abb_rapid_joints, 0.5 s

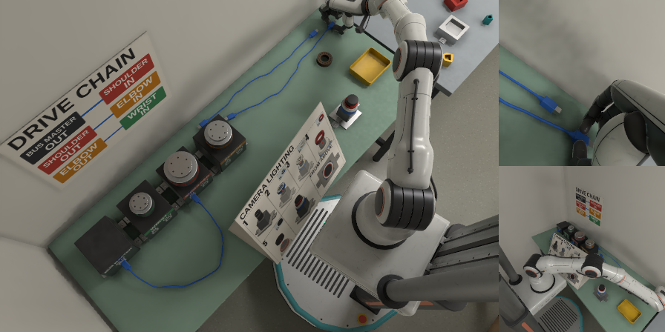R joints 62 67 56 47 50 -108, 568 -628 1, 17 -2 -99, 97 -14 17, 4, tips 25 47 155, 26 82 157, 9 64 89, -14 61 80, -31 59 72. Torso joints 587. Base. Camera 233 398 1245, 20 -27 -94, -82 -57 -1
MoveAbsJ [62.1,67.1,56.0,47.1,50.0,-108.0], vmax, fine, tool0;
g_MoveTo 4.1;
Set_thumb [24.5,47.4,154.6];
Set_index [26.2,81.6,156.8];
Set_middle [9.0,64.1,89.4];
Set_ring [-14.2,61.2,79.8];
Set_little [-31.0,59.2,72.4];
Set_torso [587.3];
Set_base [0.0,0.0,0.0];

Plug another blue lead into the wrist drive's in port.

MoveAbsJ [62.1,67.1,56.2,47.4,49.8,-108.3], vmax, fine, tool0;
g_MoveTo 18.1;
Set_thumb [24.4,36.8,154.6];
Set_index [24.8,93.7,155.9];
Set_middle [9.0,63.1,97.4];
Set_ring [-14.2,61.2,84.8];
Set_little [-31.0,58.2,74.4];
Set_base [0.1,-0.3,0.0];
